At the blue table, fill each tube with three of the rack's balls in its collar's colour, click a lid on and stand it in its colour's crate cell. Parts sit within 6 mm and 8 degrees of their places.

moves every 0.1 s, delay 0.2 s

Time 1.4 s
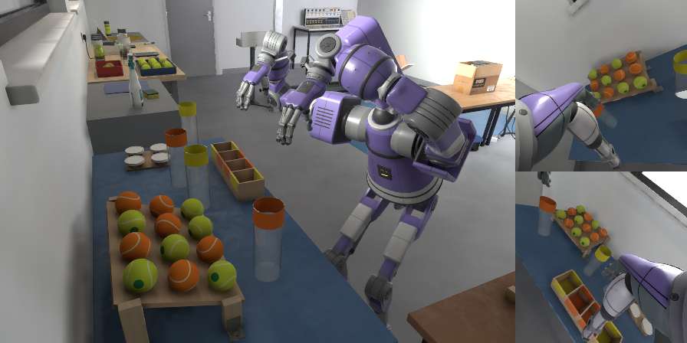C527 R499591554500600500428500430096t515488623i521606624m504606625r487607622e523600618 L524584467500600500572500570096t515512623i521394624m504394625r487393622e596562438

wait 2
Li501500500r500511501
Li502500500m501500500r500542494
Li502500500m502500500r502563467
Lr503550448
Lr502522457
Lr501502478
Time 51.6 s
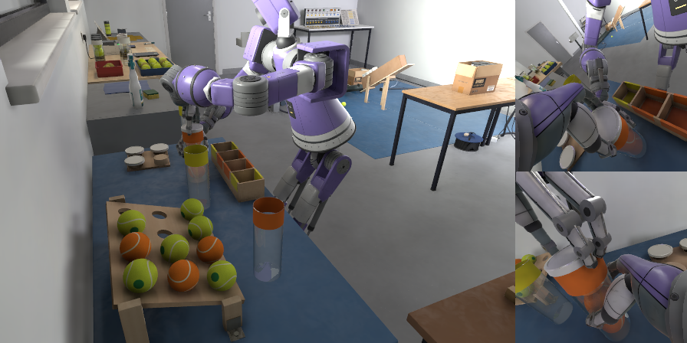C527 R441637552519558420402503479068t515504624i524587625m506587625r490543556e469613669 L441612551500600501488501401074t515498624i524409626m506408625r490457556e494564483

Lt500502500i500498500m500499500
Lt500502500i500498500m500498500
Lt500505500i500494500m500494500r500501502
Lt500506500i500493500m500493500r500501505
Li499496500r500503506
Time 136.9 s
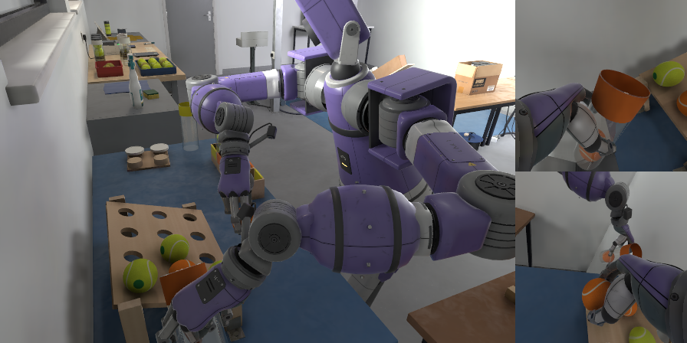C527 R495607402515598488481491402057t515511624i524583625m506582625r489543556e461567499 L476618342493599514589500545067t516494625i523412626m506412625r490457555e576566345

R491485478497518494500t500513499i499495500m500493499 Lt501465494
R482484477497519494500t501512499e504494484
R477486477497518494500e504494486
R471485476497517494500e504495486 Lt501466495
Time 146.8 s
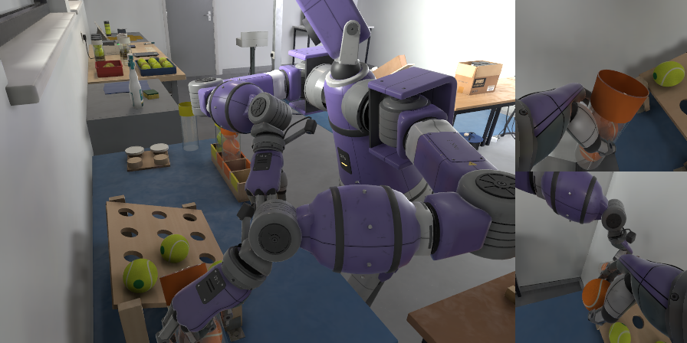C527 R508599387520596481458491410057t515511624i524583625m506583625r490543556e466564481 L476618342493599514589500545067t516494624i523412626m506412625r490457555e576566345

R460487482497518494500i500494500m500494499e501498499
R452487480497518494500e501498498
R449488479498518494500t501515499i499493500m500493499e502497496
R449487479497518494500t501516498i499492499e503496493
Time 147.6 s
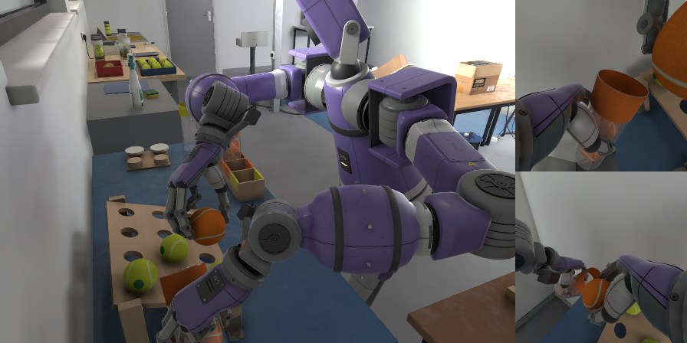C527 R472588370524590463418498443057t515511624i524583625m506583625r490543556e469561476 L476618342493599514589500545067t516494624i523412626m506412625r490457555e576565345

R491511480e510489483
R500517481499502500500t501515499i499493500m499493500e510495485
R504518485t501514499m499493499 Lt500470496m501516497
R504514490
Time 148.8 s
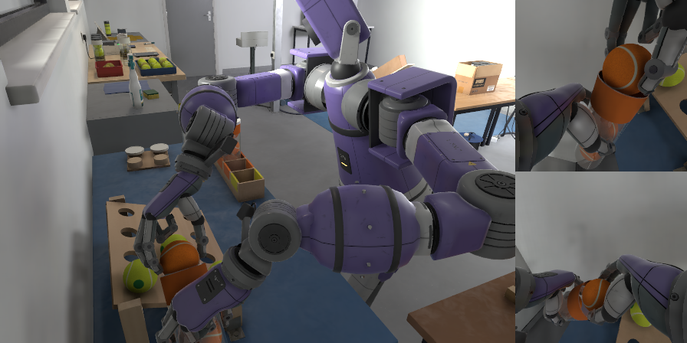C527 R467596359522588458412500453058t515510625i524584626m506583626r490543556e474560467 L476618342493599514589500545067t515494624i523412626m506412625r490457555e576565345

Rt500499500i500502500m500502500
Rt500498500i500502500m500502500
Rt500494500i500505500m500506500r500499501
Rt500491500i500508500m500508500r500498505
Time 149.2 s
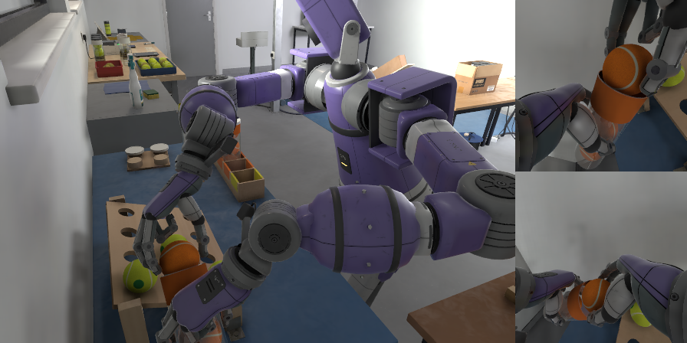C527 R467596359522588458412500453064t515508625i524586626m506586626r490543556e474560467 L476618342493599514589500545067t515494624i523412626m506412625r490457555e576565345

Rt500494500i500505500r500497507
Rm501503500r500498506
R499499501r500499505 L500498500t502469496i499514499
R498495503 L500494500501500501500
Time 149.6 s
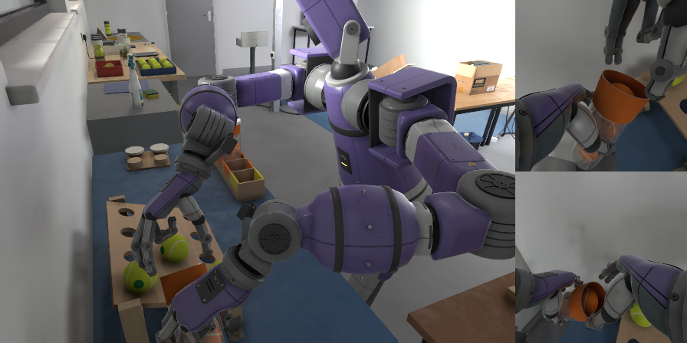C527 R467596359522588458412500453078t515500625i524593626m506594626r490540563e474560467 L476618342493599514589500545067t515494624i523412626m506412625r490457555e576565345

R496491508 L500487501502499501500
R491487518501498501500 L499475502504498502500
R484486529502496503500t500496500i500505500m500504500 L498464504506497504500t502470496
R479495537504492505500t500493500i500507500m500507500e481494534 L496456509508497506500
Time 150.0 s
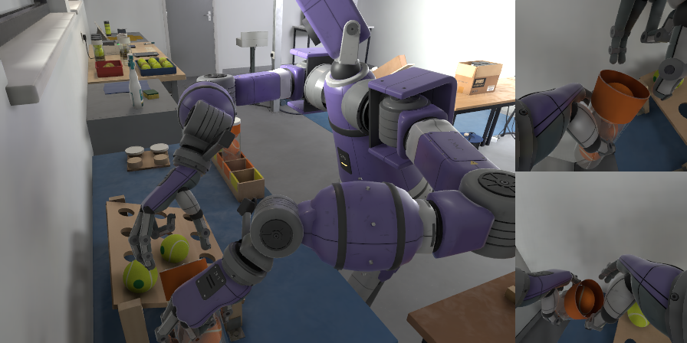C527 R465593363522589459412500452078t515500625i524593626m507594626r490540566e472558470 L476613342491598517588500547067t515494624i524412626m507412625r490457555e577564345

R475507541506488506500i500506499e481499538 L493453515509496507500t502472497i499513500m499515498e501489500
R474516543507487506500m500503499e483504539 L488459524510496507500e496490500
R475517542507487506500e487505537 L484468531510496507500
R477516539507488506500 L482480534509496506500
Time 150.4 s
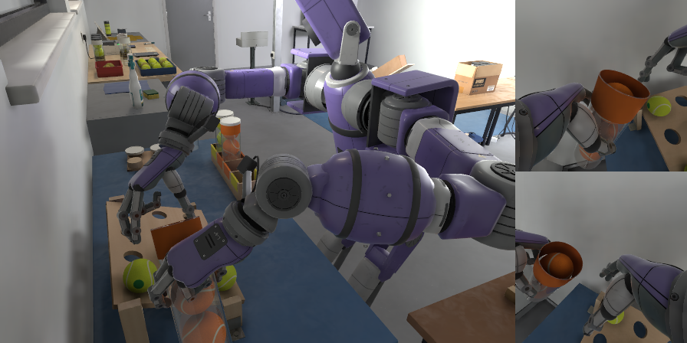C527 R455594380520593469420496440092t515493625i524600625m507600626r490540566e464558486 L472594349480594528585502552067t515494624i524412626m506412625r490457555e578560345

R480513534506489506500 L483489533508496505500t502469496i499514499m500516497
R486511525504492504500 L488497525506498503500
R491506515502495502500 L492498516503499503500
R496503507501498501500
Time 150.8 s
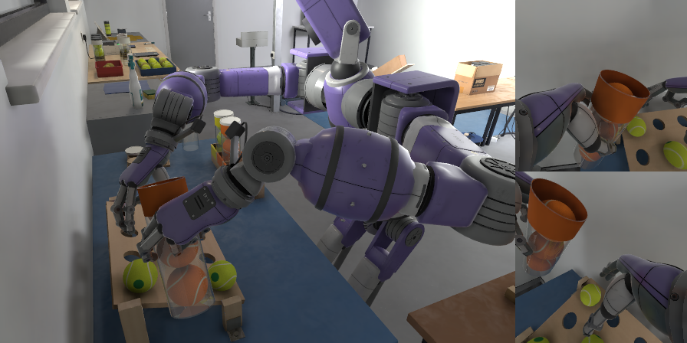C527 R446600395516597479431496428092t515493625i524600625m507600625r490540566e461560498 L465589363472588538583502556067t515494624i524413625m506412625r490457555e573560345

L499499502
hold
Lt502471497i499513500m500515498
hold
B500499500
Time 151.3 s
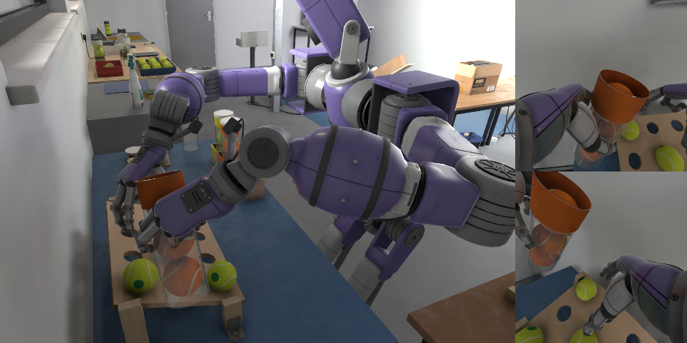C527 R445601397515597480432496426092t515493625i524600625m507600625r490540566e461561500 L464588365471588538582503557067t515494624i524413625m506412625r490457555e572560345

B500496500
Lt502468495i499514499m500516497 B499493500
Lt502466495i499515499m500517497 B498491500
B498488500
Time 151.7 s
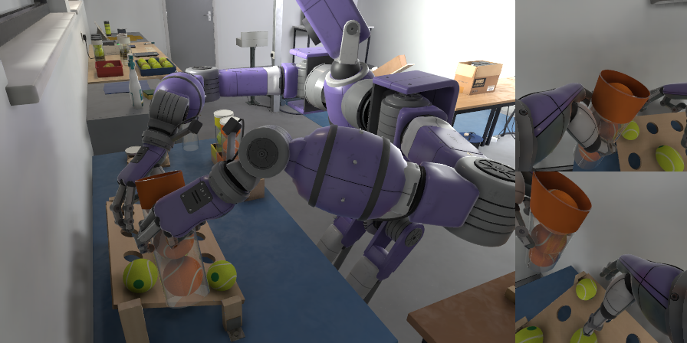C527 R445601397515597481432496426092t515493625i524600625m507600625r490540566e460560501 L464588365471588538582503557067t515494624i524412626m506412625r490457555e571560347

B498486500
Lt502467495 B498483500
Lt502468495m500516497 B498480500
B497478500
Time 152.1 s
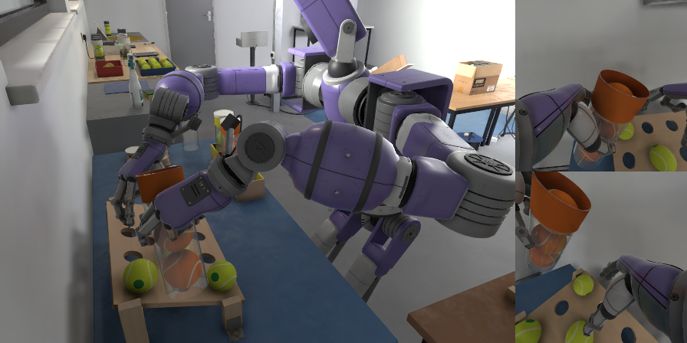C527 R444601403515597480432496426092t515493625i524600625m507600625r490540566e459560507 L462588371471588538582503557067t515494624i524413625m506412625r490457555e570560352

Lt501469496i499514500 B497477500
Lt501470497i499513500m501515498 B496474500
Lt501471497 B496472500
B496469500
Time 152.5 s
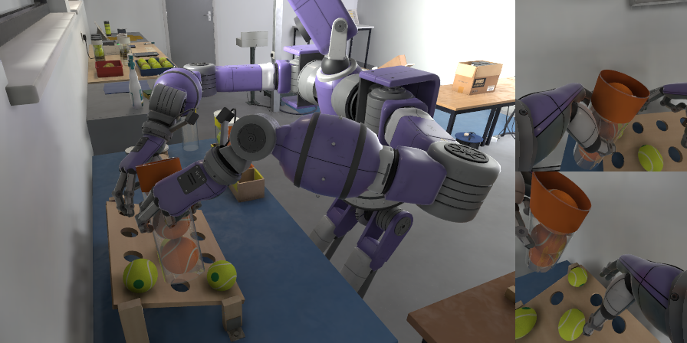C527 R441601412515597480432496426092t515493625i524600625m507600625r490540566e456560517 L460588380471588538582503557067t515494624i524412626m506412625r490457555e567560362

Lt502469496 B496468500
Lt502467495i498514499m500516497 B496467500
B495465500
B495463500
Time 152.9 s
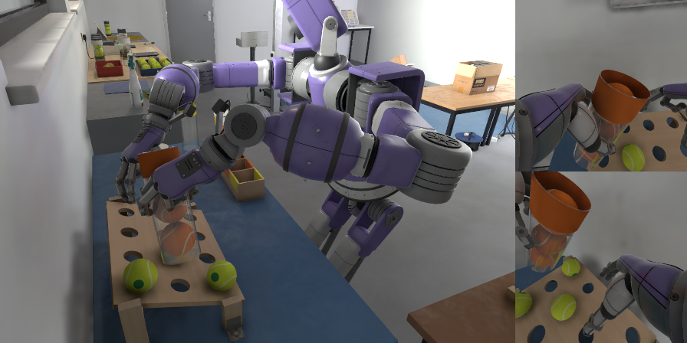C527 R437601425515597480432496426092t515493625i524600625m507600625r490540566e453560530 L456588393471588538582503557067t515494624i524413626m507412625r490457555e564560375

B495463500
B495462500
Lt502469496 B495461501
B495460501
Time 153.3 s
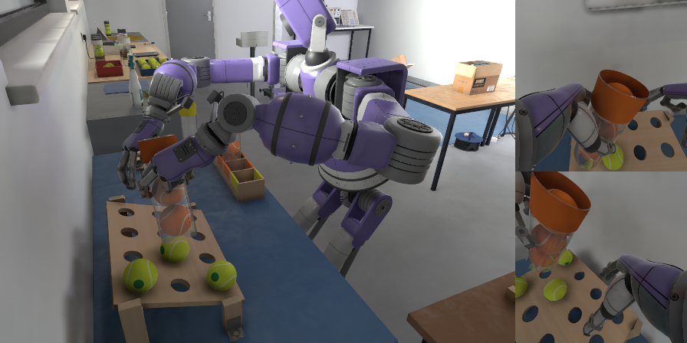C527 R433601440515597480432496426092t515493625i524600625m507600625r490540566e448560545 L452588408471588538582503557067t515494624i523412625m507412625r490457555e560560391

Lt502471497i499513500m500515498 B495460500
B494459500
B494458500
Lt503470496 B495460500
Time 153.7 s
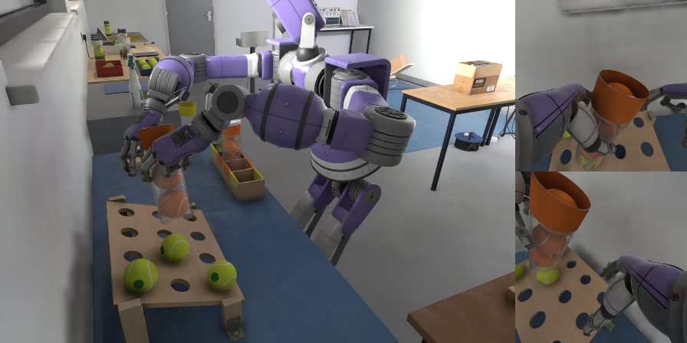C527 R429601457515597480432496426092t515493625i524600625m507600625r490540566e444560562 L448588425471588538582503557067t515494624i524412626m507412625r490457555e555560408

Lt503467495i498515499m499517497 B495460500
B495460500
B495460500
B495461500
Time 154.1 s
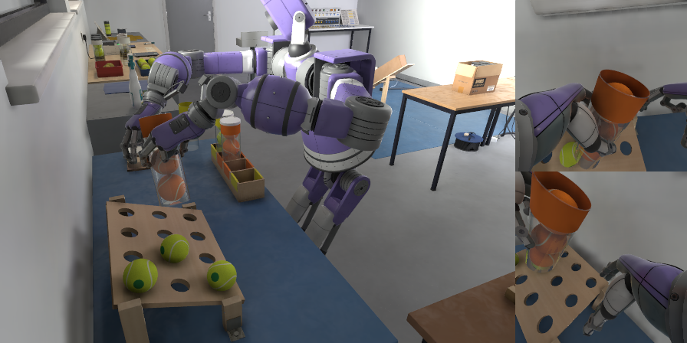C527 R424601473515597480433496426092t515493625i524600625m507600625r490540566e439560579 L443588441471588538582503557067t516494624i523412626m506412625r490457555e551560425

B495463500
Lt501468495m501516497 B495464500
Lt501469496i499514500 B495465500
B495466500
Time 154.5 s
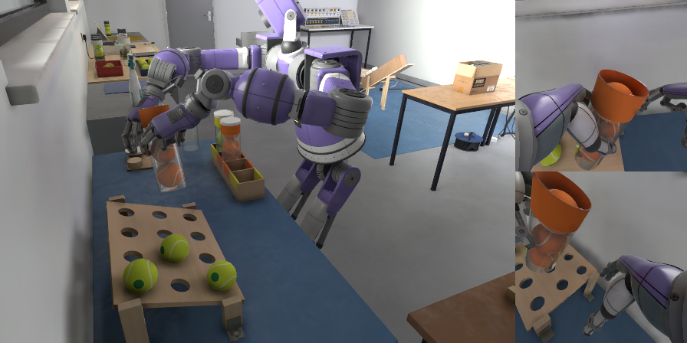C527 R420601490515597480432496426092t515493625i524600625m507600625r490540566e435560594 L439588458471588538582503557067t516494624i523412626m505412625r490457555e546560440

B496468500
B496470500
B496472500
B496474500
